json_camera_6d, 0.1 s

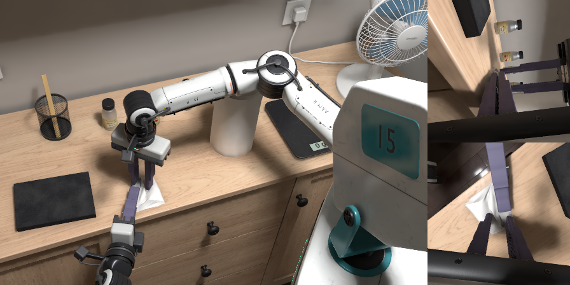R -177 95 1340, -8 65 76, -92 -34 19, 27. L -195 125 1329, 7 -70 71, 10 -71 -70, 2. Camera 1962, 9 -65 -76
{"right": {"position": [-0.177, 0.095, 1.340], "rotation": [-0.377, 0.684, -0.625, -0.923, -0.336, 0.188], "gripper": 0.027}, "left": {"position": [-0.195, 0.125, 1.329], "rotation": [-0.993, -0.115, -0.019, 0.096, -0.707, -0.701], "gripper": 0.002}}

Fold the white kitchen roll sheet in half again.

{"right": {"position": [-0.179, 0.100, 1.350], "rotation": [-0.377, 0.684, -0.625, -0.923, -0.337, 0.187], "gripper": 0.027}, "left": {"position": [-0.196, 0.127, 1.331], "rotation": [-0.993, -0.114, -0.019, 0.095, -0.708, -0.700], "gripper": 0.000}}
